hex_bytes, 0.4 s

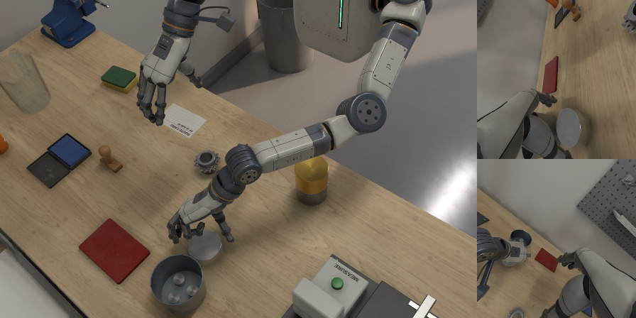R -206 684 682, 0 100 0, -66 0 -75, 96, tips 15 -12 123, 21 106 124, 4 106 125, -13 107 122, -28 104 102. L -195 938 515, -4 93 -37, 99 0 -11, 96, tips 15 12 123, 23 -106 124, 6 -106 125, -10 -40 66, -21 -39 60. Camera 995, -10 79 61, 99 12 0

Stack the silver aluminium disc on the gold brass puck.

8008008008008008000008008008008008008008008008008008008008008008008107FC847800800800000800800800800800800800800800800800800800800800
